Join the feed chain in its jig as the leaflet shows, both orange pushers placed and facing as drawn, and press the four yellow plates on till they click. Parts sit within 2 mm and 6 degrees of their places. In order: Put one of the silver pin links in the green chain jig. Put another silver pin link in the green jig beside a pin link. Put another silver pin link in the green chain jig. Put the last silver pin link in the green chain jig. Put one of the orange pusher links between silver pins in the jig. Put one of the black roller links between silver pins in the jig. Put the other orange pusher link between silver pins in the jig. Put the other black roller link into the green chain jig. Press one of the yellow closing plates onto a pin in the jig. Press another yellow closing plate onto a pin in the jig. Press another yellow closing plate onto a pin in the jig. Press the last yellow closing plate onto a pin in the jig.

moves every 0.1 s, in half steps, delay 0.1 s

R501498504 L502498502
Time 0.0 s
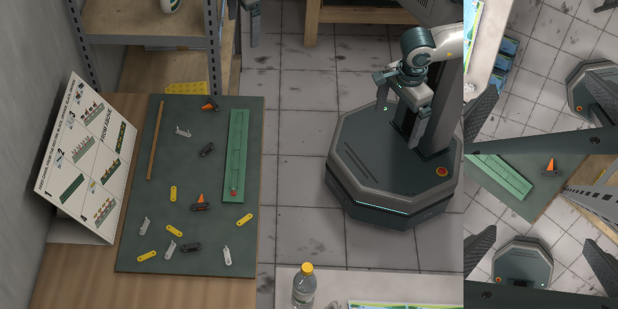C553 R494806591500600500456500590128e515763670 L588803493500600500457500590128e672722502

R508504512498498500500
R516512523496498499500e490504529
R525520538494496499500
R532522547490494498500
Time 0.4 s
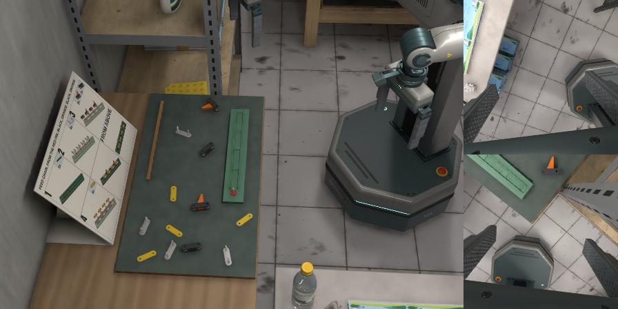C553 R495807593500600499455501589128e514764672 L588803493500600501457499590128e672722502

R540526555489492496500
R544532559487490495500 L501496504
R545536564487490493500
R546538566485488493500
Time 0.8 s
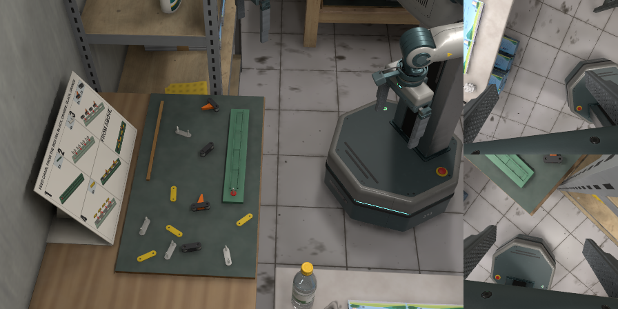C553 R501812602502600492451507587128e511769686 L588803493500600501457499590128e672722502

R548538566483488493500
R552538569483486495500
R555536572481486494500
R557536574481484492500
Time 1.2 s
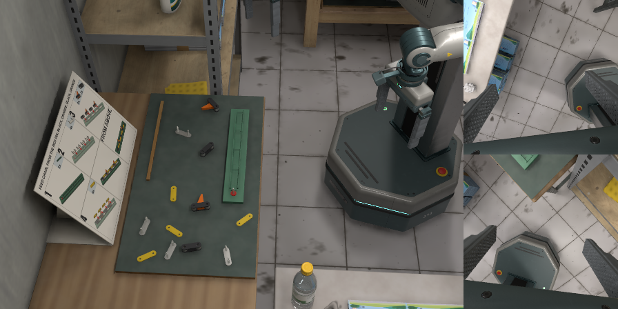C553 R510819613505598483445517582128e509777704 L588803493500600501457499590128e672722502

R559538575479484492500
R561538575479484492500
R565538576477484492500
R564540578477484492500
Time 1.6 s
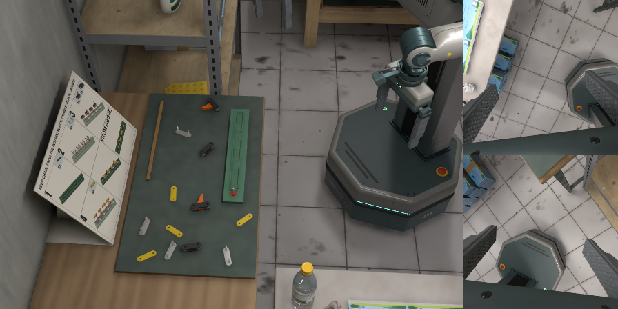C553 R520826625511595471439529573128e512786723 L588803493500600501457499590128e672722502

R564540578477482492500e550540622
R562538577479482492500
R561538575479482492500
R563540573479484492500
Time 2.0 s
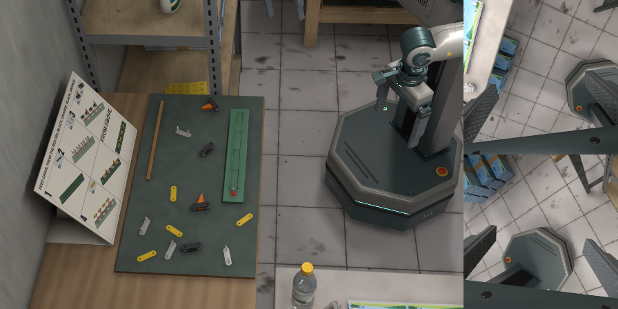C553 R530833638518590460433541562128e520793745 L588803493500600501457500590128e672722502

R562540571479484494500
R560534571479484494500
R556530568479484494500
R550526567481486494500
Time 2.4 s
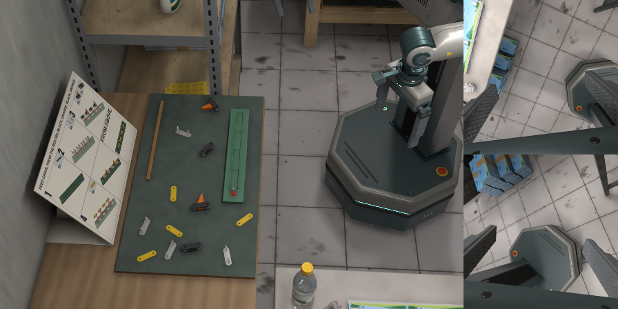C553 R541839651526583451429551549128e533797765 L588803493500600501457500590128e672722502

R545526562483486495500
R542528559483488495500
R535524550485490495500
R529520540489492496500
